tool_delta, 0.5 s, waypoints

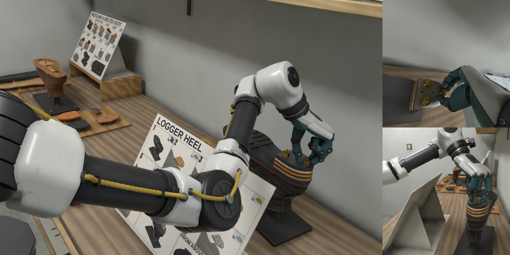R 294 419 714, 0 100 0, 100 0 9, 17, tips 14 30 124, 23 62 125, 6 61 125, -10 43 56, -22 42 51. Base. Camera 658, 2 44 90, 100 -4 0

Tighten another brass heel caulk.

R500499500500500385502t500499500i500501500m500504500r500498507l500498505 B500500500
